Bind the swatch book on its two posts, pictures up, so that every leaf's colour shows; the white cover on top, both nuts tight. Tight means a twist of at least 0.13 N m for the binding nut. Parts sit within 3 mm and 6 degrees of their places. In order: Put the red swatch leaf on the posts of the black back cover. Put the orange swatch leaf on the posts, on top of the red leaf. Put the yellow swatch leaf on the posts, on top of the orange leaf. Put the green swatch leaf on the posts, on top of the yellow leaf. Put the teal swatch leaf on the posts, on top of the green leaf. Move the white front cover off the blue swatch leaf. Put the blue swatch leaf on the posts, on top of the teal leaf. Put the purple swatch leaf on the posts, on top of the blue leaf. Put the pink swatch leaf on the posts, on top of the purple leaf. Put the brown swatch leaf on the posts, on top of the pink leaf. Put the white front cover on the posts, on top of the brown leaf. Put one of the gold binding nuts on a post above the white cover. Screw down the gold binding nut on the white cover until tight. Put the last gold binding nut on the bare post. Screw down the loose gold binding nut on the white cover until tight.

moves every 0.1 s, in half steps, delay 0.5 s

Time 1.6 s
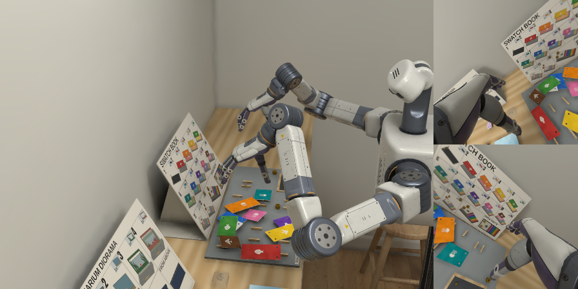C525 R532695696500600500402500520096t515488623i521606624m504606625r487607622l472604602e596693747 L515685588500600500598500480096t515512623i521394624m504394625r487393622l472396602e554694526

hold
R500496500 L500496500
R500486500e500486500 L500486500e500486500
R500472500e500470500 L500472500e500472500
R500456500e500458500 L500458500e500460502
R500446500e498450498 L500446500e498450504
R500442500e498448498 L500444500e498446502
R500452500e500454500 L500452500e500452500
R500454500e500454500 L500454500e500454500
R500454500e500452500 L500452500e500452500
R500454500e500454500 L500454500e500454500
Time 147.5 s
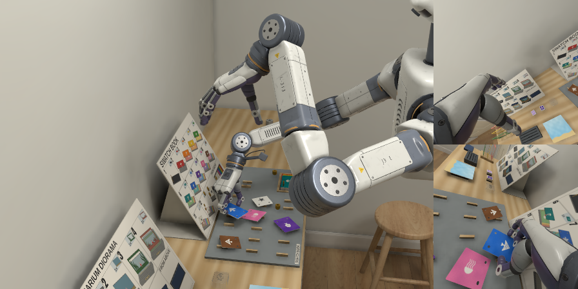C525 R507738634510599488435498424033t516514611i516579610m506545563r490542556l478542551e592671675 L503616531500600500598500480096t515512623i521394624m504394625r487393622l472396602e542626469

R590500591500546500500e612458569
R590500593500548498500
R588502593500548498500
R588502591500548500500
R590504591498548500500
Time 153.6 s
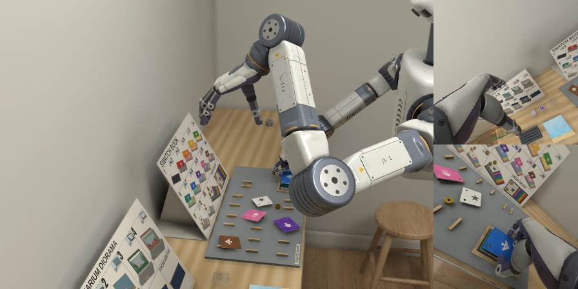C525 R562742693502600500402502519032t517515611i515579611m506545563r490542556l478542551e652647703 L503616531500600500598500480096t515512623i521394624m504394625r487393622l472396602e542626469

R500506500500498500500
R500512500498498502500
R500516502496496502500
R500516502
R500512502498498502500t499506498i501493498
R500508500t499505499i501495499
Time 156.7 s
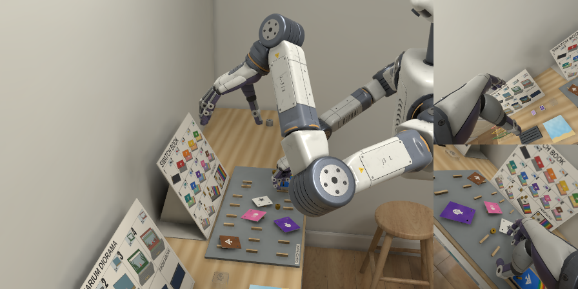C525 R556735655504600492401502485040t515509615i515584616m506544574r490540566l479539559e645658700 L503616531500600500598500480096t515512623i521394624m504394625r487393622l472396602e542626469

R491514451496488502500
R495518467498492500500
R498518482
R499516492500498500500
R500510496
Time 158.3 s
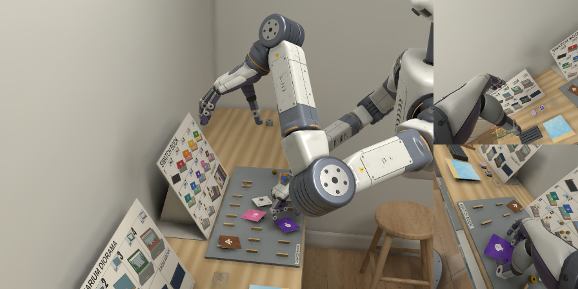C525 R551742624507599487409501460040t515509615i515584616m506544574r490540566l479539559e633674689 L503616531500600500598500480096t515512623i521394624m504394625r487393622l472396602e542626469

R500506500
hold
hold
Rt500503497i500495493
Rt500505493
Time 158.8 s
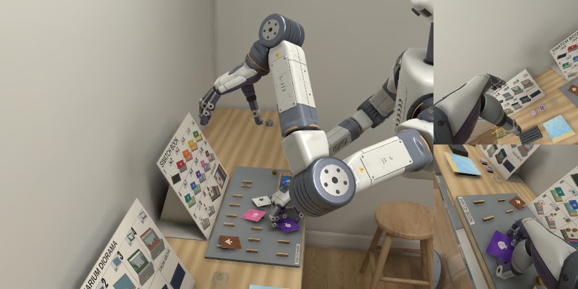C525 R551748623506599486409500459040t515509615i515584616m506544574r490540566l479539559e633676687 L503616531500600500598500480096t515512623i521394624m504394625r487393622l472396602e542626469

Rt501505493i501495493
Rt500501501i500499502
Rt499503504i500495503m500500498r500500498l500501498
Rt499506504i500491503m500500497r500500497l500500497
Ri501492500m500500497
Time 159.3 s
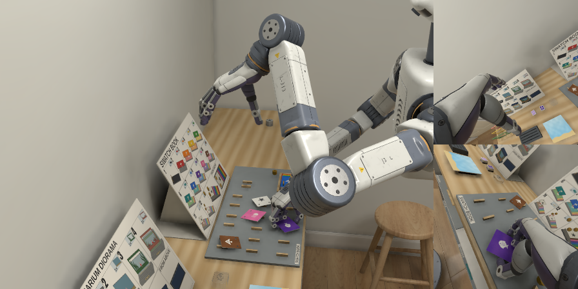C525 R551749623506599486409500459036t515512612i515581611m506544574r490540566l479539559e633676687 L503616531500600500598500480096t515512623i521394624m504394625r487393622l472396602e542626469

Rt501508498i501492497m500500497r500500497l501500497
R500498500i501493497m500500497r500500497
R500496500i501494498m500500497l501501498
R500496500t500505499i500496499m500500497r500500497l500500498
R498490500t500504499i500497499m500500497l500500498
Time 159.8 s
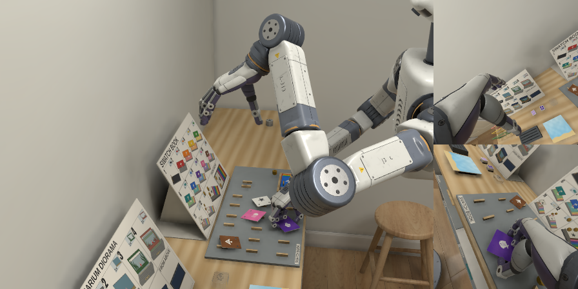C525 R551749623506599486409500459035t514512614i515580613m506544571r490540563l479539557e633676687 L503616531500600500598500480096t515512623i521394624m504394625r487393622l472396602e542626469

R500484500t500504499i500496499m500500497r499501497l500500498
R500478500m500500497l500501498
R500474500i501496498
R500472502m500501498r500501499l500501499
R500470500r500501499l500501499
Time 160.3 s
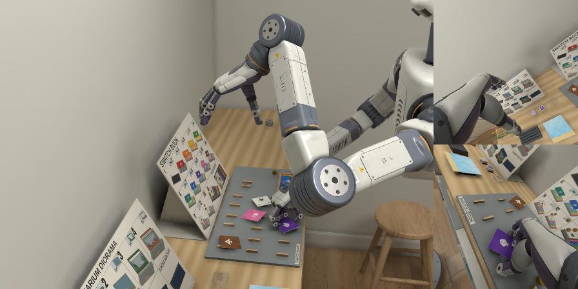C525 R550748623506599486409500459029t515516612i516577611m506544567r491540559l479539554e633676687 L503616531500600500598500480096t515512623i521394624m504394625r487393622l472396602e542626469

R498480500
Rt500504498r500501499l500501499
Rr500501499
hold
Rt501504496i501497496
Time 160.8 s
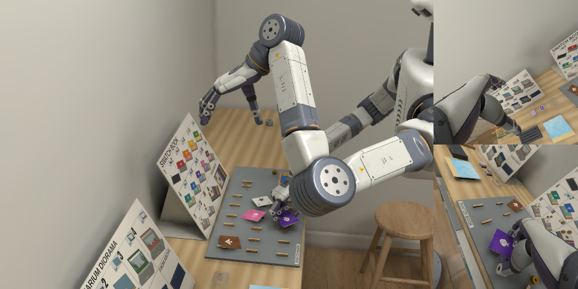C525 R551741623506599486409500460029t515517611i516577610m506545563r490542557l478541551e633674689 L503616531500600500598500480096t515512623i521394624m504394625r487393622l472396602e542626469

Rt501496497i500505498m500499511r500498510l501497509
Rt500490504i499511507
Rt499489507i498510508m500499509
Ri499507507m500500503r500500502l500500502
Rt499497503r500500501
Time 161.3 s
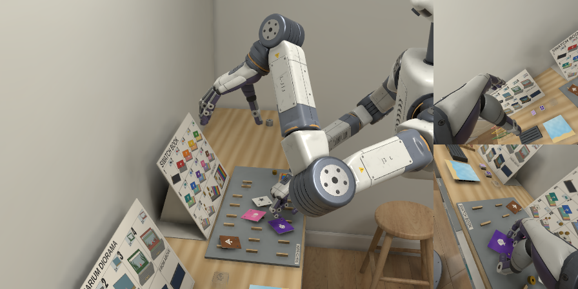C525 R550740623506599486409500459023t515521609i517572608m506545563r490543556l478542551e633674690 L503616531500600500598500480096t515512623i521394624m504394625r487393622l472396602e542626469

Rt499498502
Rt500499501
hold
hold
R492506497t500502499i500499500
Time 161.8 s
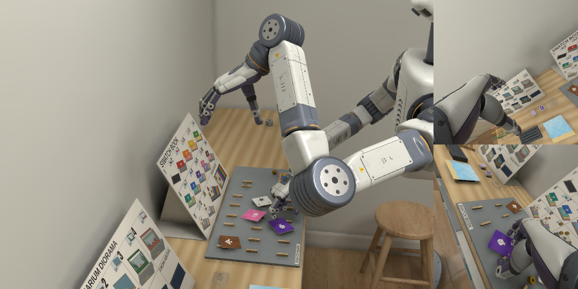C525 R550740623506599486409500459038t515510614i515584616m506543574r490541565l479539559e633674690 L503616531500600500598500480096t515512623i521394624m504394625r487393622l472396602e542626469

R484512497500502500500t500505499i500495499m500500499r500500499l500500499
R478516494t500502497i500498497m500500501r500499500l500500501
R478516494500502500500t500502500i500498500m500500499l501500500
R484514497500502500500t500504500i500496500m500500498r500500498l500501499
R490510499t500499499i500500499m500500501r500501500l500501500
R496504500m500500501r500500501l500500501
hold
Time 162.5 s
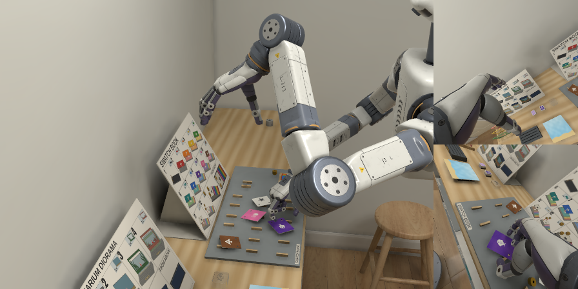C525 R548742623506599486408500460035t515512614i515582616m506544574r490541566l479539559e631675688 L503616531500600500598500480096t515512623i521394624m504394625r487393622l472396602e542626469

hold
R500508500
R500514498
R500520498
R500518500
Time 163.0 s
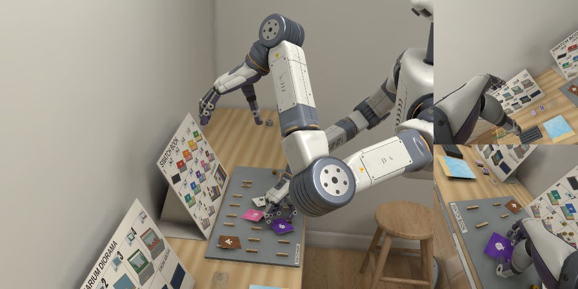C525 R545744622506599486408500461035t515513612i515581613m506543574r490540566l479539560e629677686 L503616531500600500598500480096t515512623i521394624m504394625r487393622l472396602e542626469

R500514500
R500510500
hold
hold
Ri500497494
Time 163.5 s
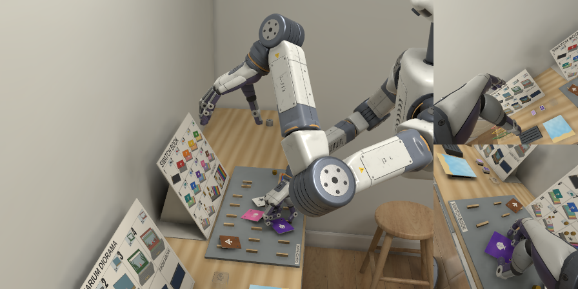C525 R545747622506599486408500461036t515512612i515581613m506544574r490540566l479539560e629678685 L503616531500600500598500480096t515512623i521394624m504394625r487393622l472396602e542626469

Rt500503500i500498500r500500499l500500499
Rt500505500i500496501m500500497r500500497l500500498
Ri500497503l501500497
Rt501505499i501496499m500500497r500500497
Rt501505498m500500497r500500497l501500497
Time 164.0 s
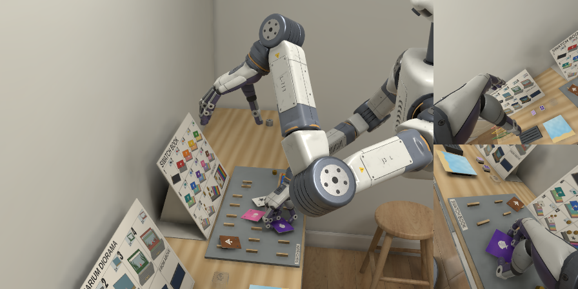C525 R545748622506599486408500461036t515512612i515581613m506544574r490540566l479539560e629678685 L503616531500600500598500480096t515512623i521394624m504394625r487393622l472396602e542626469

Rm500500497
Rm500500497r500501498l500501498
Rt500505499i500496499m500500497r500501498
hold
R500496500t500507500i501494499m500500497r499501498l500501498
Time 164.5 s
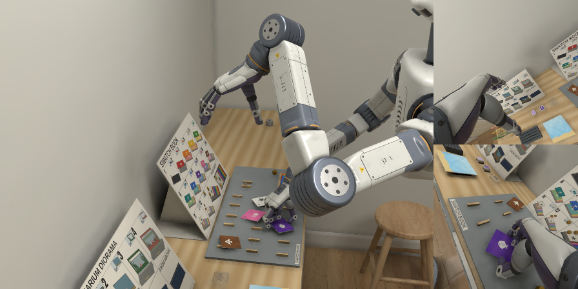C525 R545748622506599486408500461034t515513612i515580613m506544571r490540563l479539557e629678685 L503616531500600500598500480096t515512623i521394624m504394625r487393622l472396602e542626469

R500490500
R500480500t500507499m500501498r500501497l500501498
R500470502
R500466502
R500468500m500501499r499501499l500501499
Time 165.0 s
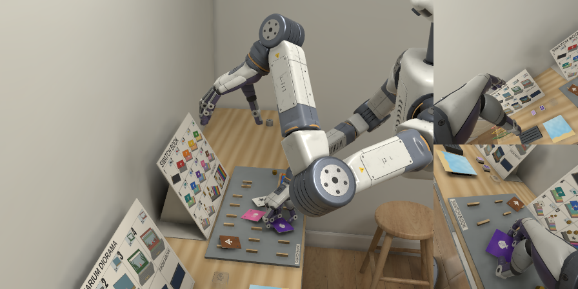C525 R545748622506599486408500461033t515513611i515579612m506544566r490541560l479540554e629678685 L503616531500600500598500480096t515512623i521394624m504394625r487393622l472396602e542626469

R500476500
R500484500
hold
hold
hold
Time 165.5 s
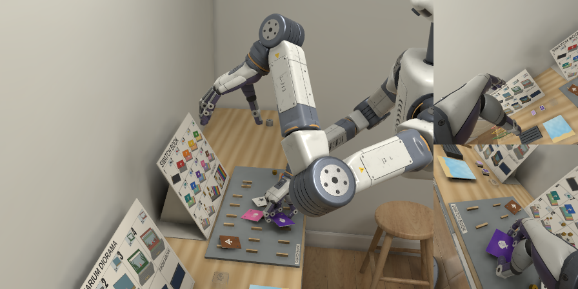C525 R546742622506599486408500461033t515514611i516579612m506545564r490542557l478541552e629676687 L503616531500600500598500480096t515512623i521394624m504394625r487393622l472396602e542626469

R502488502500498500500
R501478506500494502500
R504474520502480504500
R509482533503464506500
R510488543503456506500
R510496545503454506500
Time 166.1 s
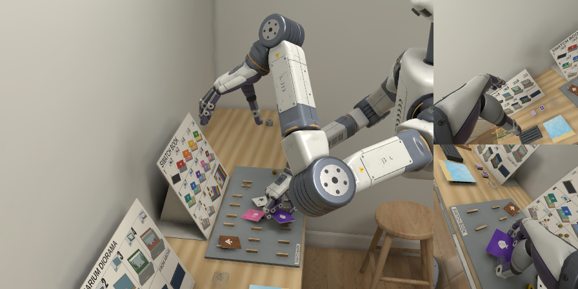C525 R546740622506599486408500461033t515514611i516579612m506545563r489542557l478542552e629675688 L503616531500600500598500480096t515512623i521394624m504394625r487393622l472396602e542626469

R508498543503456506500
R508500541503456506500
R510500543505454507500
R512498545506450505500
R515498552506446505500
